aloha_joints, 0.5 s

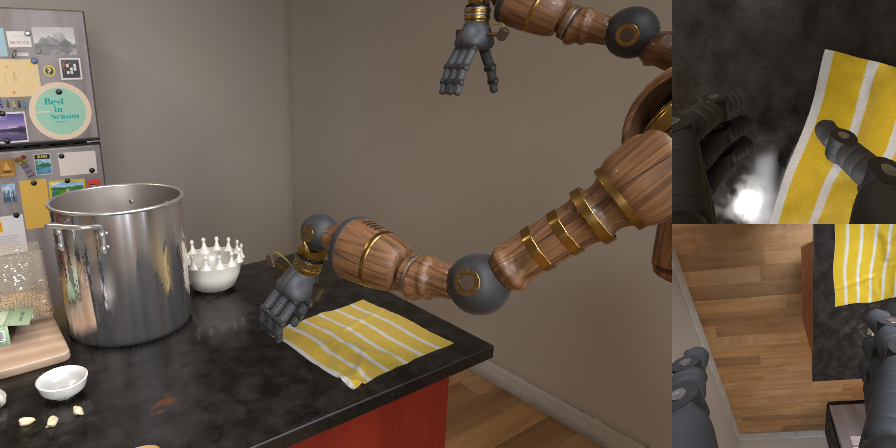R joints 112 -21 6 8 -116 -67, 667 15 1461, 0 0 -100, 0 100 0, 126, tips 0 -75 145, 23 74 147, 0 74 147, -23 74 147. L joints 36 26 59 13 -78 95, 690 527 979, 30 21 -93, 31 -94 -11, 53, tips 0 36 145, 23 -35 147, 0 -35 147, -23 -34 147. Torso joints 908. Camera -248 1030 1514, 79 -54 -28, -56 -83 0
[0.636, 0.446, 1.031, 0.221, -1.357, 1.653, 0.42, 0.000, 0.036, 0.145, 0.023, -0.035, 0.147, 0.000, -0.035, 0.147, -0.023, -0.034, 0.147, 1.946, -0.367, 0.105, 0.147, -2.025, -1.162, 1.00, 0.000, -0.075, 0.145, 0.023, 0.074, 0.147, 0.000, 0.074, 0.147, -0.023, 0.074, 0.147, 0.908]

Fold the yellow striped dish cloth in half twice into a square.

[0.520, 0.517, 1.247, 0.368, -1.611, 1.887, 0.42, 0.000, 0.036, 0.145, 0.023, -0.035, 0.147, 0.000, -0.034, 0.147, -0.023, -0.034, 0.147, 1.972, -0.367, 0.059, 0.154, -2.002, -1.165, 1.00, 0.000, -0.075, 0.145, 0.023, 0.074, 0.147, 0.000, 0.074, 0.147, -0.023, 0.074, 0.147, 0.908]
